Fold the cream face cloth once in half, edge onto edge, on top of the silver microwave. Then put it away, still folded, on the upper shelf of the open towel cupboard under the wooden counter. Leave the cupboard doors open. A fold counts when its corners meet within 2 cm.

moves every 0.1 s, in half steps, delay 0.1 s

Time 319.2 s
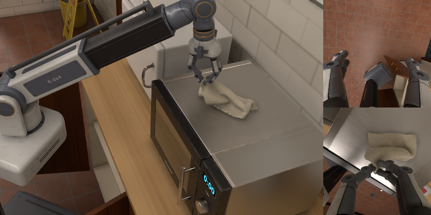C542 R536680480511599500591490461002t500488647i512507644m488505643e506632480 L243692650491598518589500545126t500574645i512427647m488427646e258643619

R467528508499492504500
R467530508499492504500
R467530508501492502500
R469528509501494502500
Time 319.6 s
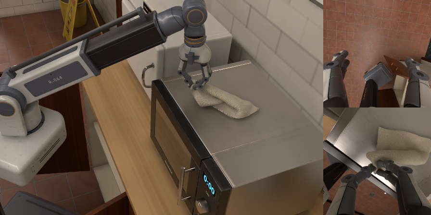C542 R529687482509600500594492466002t500488647i512507644m488505643e500638481 L243692650491598518589500545126t500574645i512427647m488427646e258643619

R469524509499494503500
R469522509499494503500
R469520509
R472518506501496502500
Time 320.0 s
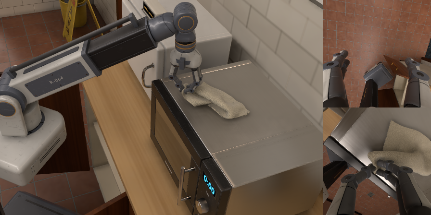C542 R523692484508600500595493470002t500488647i512507644m488505643e495642483 L243692650491598518589500545126t500574645i512427647m488427646e258643619

R477514506
R484510503501498502500
R490506501
R494502500
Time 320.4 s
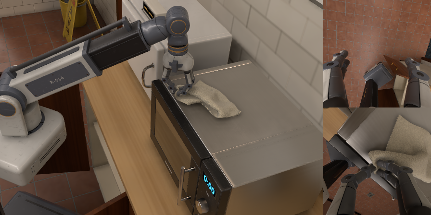C542 R518695485507600500596494472002t500488647i512507644m488505643e491645484 L243692650491598518589500545126t500574645i512427647m488427646e258643619

hold
hold
hold
Rt500492499i500513503m500516504
Rt500483498i500523503m500526503
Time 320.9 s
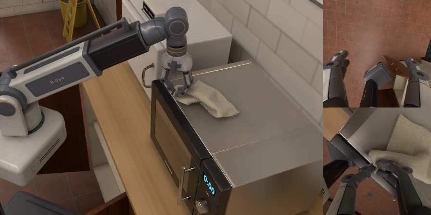C542 R518696485507600501596494472004t500487646i512508644m488506644e491645484 L243692650491598518589500545126t500574645i512427647m488427646e258643619

Rt500482498i500525503m500529503
Rt500489499i500513501m500514501
Rt500498500i500502500m500501500
Rt500503501i500496500m500495500
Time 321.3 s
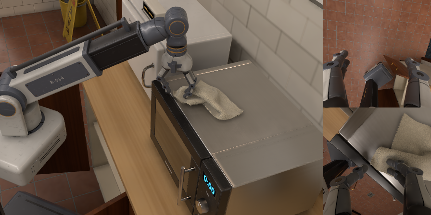C542 R518696485507600501596494472041t500471645i512529647m488530647e491645484 L243692650491598518589500545126t500574645i512427647m488427646e258643619

hold
hold
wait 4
R499492498499500498500t500497500i500503500m500502500
R499484498499500496500
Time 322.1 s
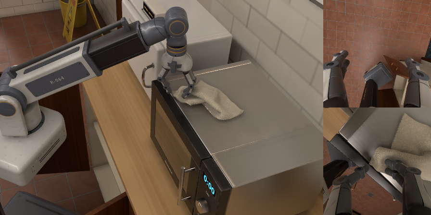C542 R518696485507600501596494472034t500474646i512525647m488526647e491645484 L243692650491598518589500545126t500574645i512427647m488427646e258643619

R498470501500500494500
R496458501501498491500
R498448494500498489500m500501500
R504444486500498489500
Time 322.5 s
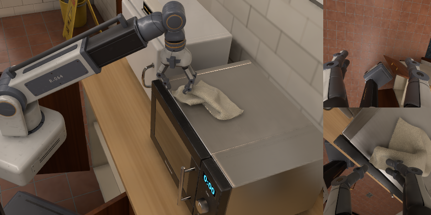C542 R518689485512599500596489473039t500471646i512528647m488527647e488639484 L243692650491598518589500545126t500574645i512427647m488427646e258643619

R512444473499498492500
R521448459498496494500
R531452443496492495500
R537456430494490496500
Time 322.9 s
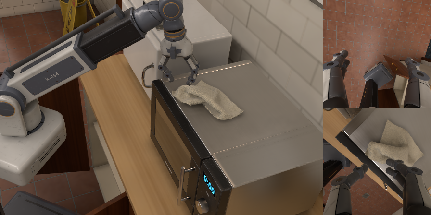C542 R521678479517598500595483475040t500471646i512528647m488528647e490630477 L243693650491598518589500545126t500574645i512427647m488427646e258643619

R539458425495490498500
R540458427495492498500
R536462434495492498500
R531468443495492498500
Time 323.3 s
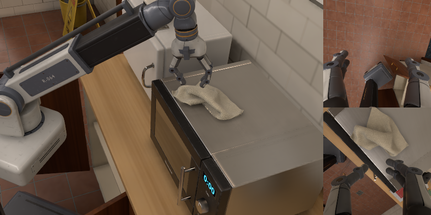C542 R529669463519598498596481482040t500471646i512528647m488528647e497622466 L243692650491598518589500545126t500574645i512427647m488427646e258643619

R521476459
R514484474497498499500
R506492487
hold
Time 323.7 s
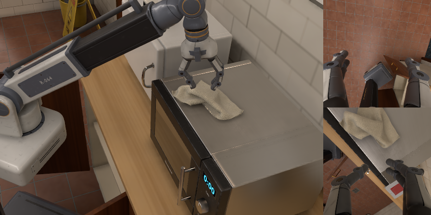C542 R534665455520598497597480486040t500471646i512528647m488528647e501618461 L243692650491598518589500545126t500574645i512427647m488427646e258643619

hold
hold
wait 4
R502502506501502502500t500492500i500508500m500508500
R507506513503508501500t500484500i500516500m500516500
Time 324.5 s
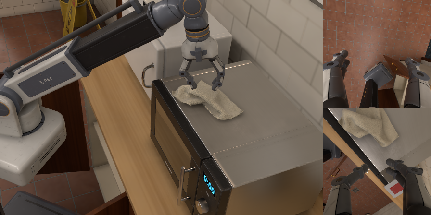C542 R534665455520598496597479486040t500471646i512528647m488528647e501619461 L243692650491598518589500545126t500574645i512427647m488427646e258643619

R516514520505514502500t500476500i500523500m500524500
R520520527507522502500t500473500i500527500m500527500
R528524537508528504500t500474499i500526499m500526499
R530528543508530506500t500483499i500519499m500518499
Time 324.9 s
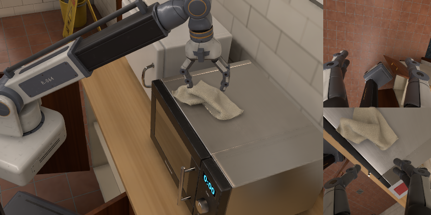C542 R537669460518598498595482473092t500445646i512554648m488554648e506622466 L243692650491598518589500545126t500574645i512427647m488427646e258643619

R532530544510532505500t500490499m500510499
R533530546510534505500
R533530546510534505500
R530530544510532503500
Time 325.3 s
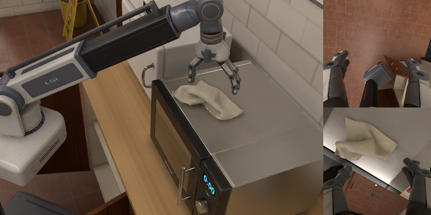C542 R544675470514599500586488450119t500431645i512568647m488567647e515627472 L243692650491598518589500545126t500574645i512427647m488427646e258643619

R530530543510532503500
R530530543510532505500
R529526541510528505500
R525522534508524504500
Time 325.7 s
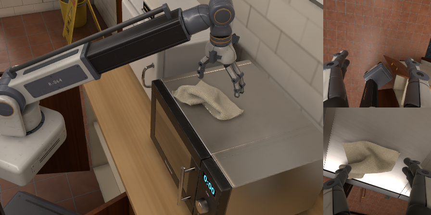C542 R551682479511599504572495431120t500431645i512568647m488567647e522632478 L243692650491598518589500545126t500574645i512427647m488427646e258643619

R517514524504518501500
R510508516504512501500
hold
R500500500
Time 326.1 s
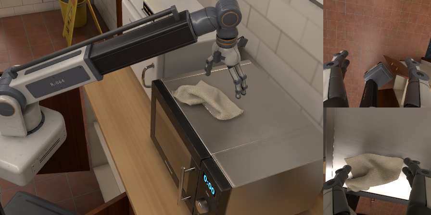C542 R554685484510599507564499423120t500431645i512568647m488567647e525634480 L243692650491598518589500545126t500574645i512427647m488427646e258643619

hold
hold
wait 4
R497504499
R497510499
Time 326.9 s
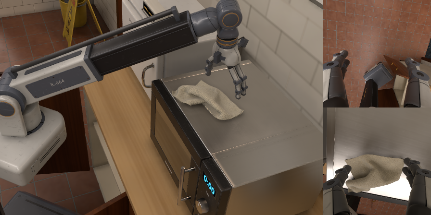C542 R554686484510599507564499423120t500431645i512568647m488567647e525634480 L243692650491598518589500545126t500574645i512427647m488427646e258643619

R496520499500502500500
R494530500
R492534503499502498500
R492532503
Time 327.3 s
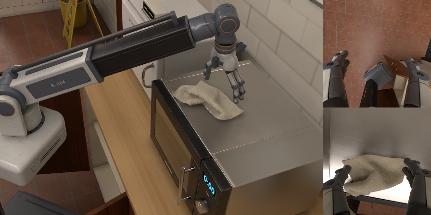C542 R553692484510599506563499422120t500431645i512568647m488567647e523640480 L243692650491598518589500545126t500574645i512427647m488427646e258643619

R494526502
R496516499
R497506499
hold
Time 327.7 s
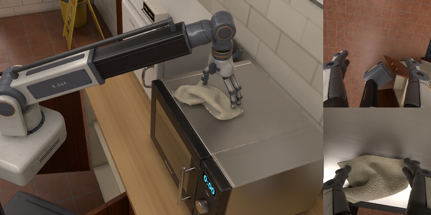C542 R552696485511599506563498422120t500431645i512568647m488567647e522643481 L243692650491598518589500545126t500574645i512427647m488427646e258643619

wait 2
R498502501
R500508500
R500510500
R499510498
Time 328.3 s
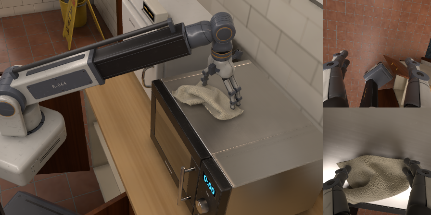C542 R552697485511599506563498422120t500431645i512568647m488567647e522645481 L243692650491598518589500545126t500574645i512427647m488427646e258643619

R499510498
R499512498
R500498500t500501501
hold
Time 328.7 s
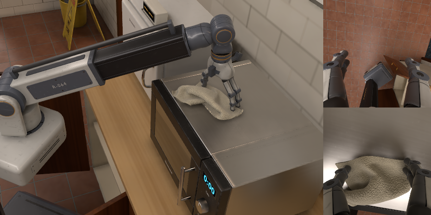C542 R552698485511599507563499422121t500430645i512568647m488569646e522645480 L243693650491598518589500545126t500574645i512427647m488427646e258643619

hold
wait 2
R499500498t500502501
Rt500495501i500506500m500506501
Rt500494500m500507500
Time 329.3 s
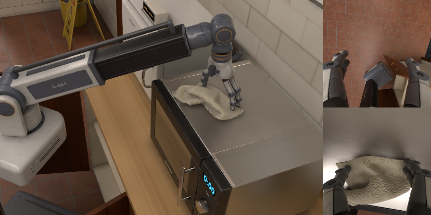C542 R552698485510599507563499422121t500430646i512568647m488568646e522645481 L243692650491598518589500545126t500574645i512427647m488427646e258643619

R497502499498502501500t500494499m500507500
R495504498t500497499
R492504494500504500500t500498499
R487502492499506498500
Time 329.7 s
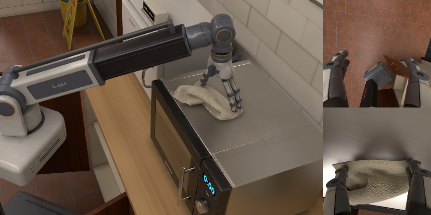C542 R551698485510599506562499421126t500424645i512574647m488576646e521645480 L243692650491598518589500545126t500574645i512427647m488427646e258643619

R480502490499508498500
R473502488500508500500m500499500
R469502485500510500500t500501501
R469502485498510501500m500499500
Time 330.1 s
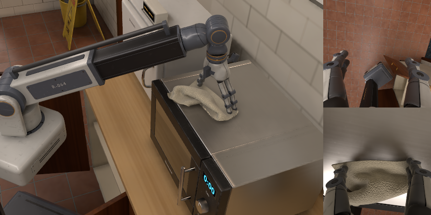C542 R547698483511599506557499418126t500423645i512574647m488576647e516646479 L243693650491598518589500545126t500574645i512427647m488427646e258643619

R469502485498510501500t500502501m500498500
R473502488500510500500
R479504488500508500500t500503501
R485504493498506501500
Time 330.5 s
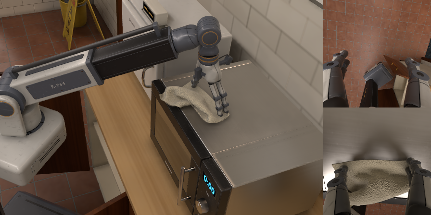C542 R541698480511599506551499414126t500423645i512574647m488575646e511646477 L243693650491598518589500545126t500574645i512427647m488427646e258643619

R490502495t500503501
Rt500503501m500498500
Rt500503501
hold
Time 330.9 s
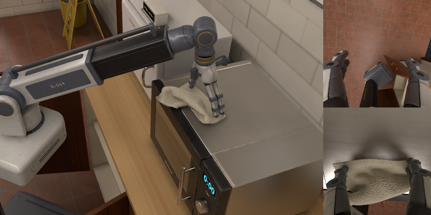C542 R540698480511599505549499413126t500424645i512574647m488574646e510646477 L243693650491598518589500545126t500574645i512427647m488427646e258643619

Rm500498501
R499502496t500504501
R496502495
R492502494499502498500
R485502493
R480504490
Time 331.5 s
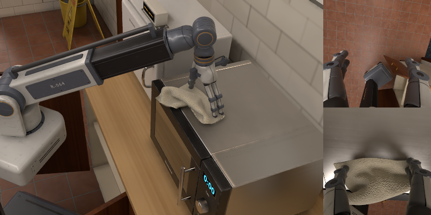C542 R538698479511599505548499413126t500426645i512574647m488574646e508646476 L243693650491598518589500545126t500574645i512427647m488427646e258643619

R474504488498504501500t500502501m500499501
R472504487
R472504487498504501500
R472504487500504500500t500502502
